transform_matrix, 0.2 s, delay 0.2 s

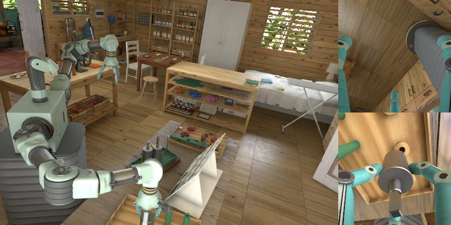R 506 -461 143, 1 0 -100, -97 -24 -1, 49, tips 0 -31 146, 29 17 146, -28 16 146. L 328 436 415, 0 0 -100, 44 -90 0, 142, tips 0 82 147, 71 -41 147, -71 -41 147. Base. Camera 400 -1075 910, 20 88 -43, 98 -18 10
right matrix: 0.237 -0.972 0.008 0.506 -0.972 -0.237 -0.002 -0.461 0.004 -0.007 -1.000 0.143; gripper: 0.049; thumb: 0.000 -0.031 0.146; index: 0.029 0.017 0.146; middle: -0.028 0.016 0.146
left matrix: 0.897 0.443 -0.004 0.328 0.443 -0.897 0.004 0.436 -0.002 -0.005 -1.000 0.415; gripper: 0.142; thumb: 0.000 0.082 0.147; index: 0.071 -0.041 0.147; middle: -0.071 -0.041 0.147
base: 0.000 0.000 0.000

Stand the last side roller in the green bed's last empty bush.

right matrix: 0.404 -0.915 0.006 0.523 -0.915 -0.404 -0.002 -0.358 0.004 -0.005 -1.000 0.179; gripper: 0.034; thumb: 0.000 0.001 0.130; index: -0.009 -0.006 0.122; middle: 0.009 -0.006 0.122
left matrix: 0.897 0.443 -0.003 0.329 0.443 -0.897 0.001 0.439 -0.002 -0.002 -1.000 0.413
